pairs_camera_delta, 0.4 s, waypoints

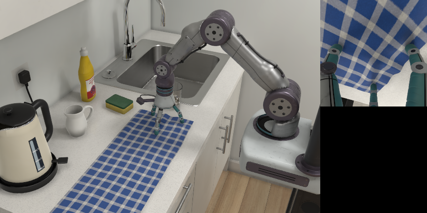R 14 56 1317, -1 84 55, 39 -50 77, 119, tips 0 -68 123, 59 34 123, -59 34 124. Camera 781, 1 -84 -55

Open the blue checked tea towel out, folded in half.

position x=+19 y=-9 z=+21 rotation rx=-0.1 ry=+1.0 rz=+0.3 grip=-12 thumb thumb_x=+0 thumb_y=+2 thumb_z=+1 index index_x=-2 index_y=-1 index_z=+1 middle middle_x=+0 middle_y=+0 middle_z=+0
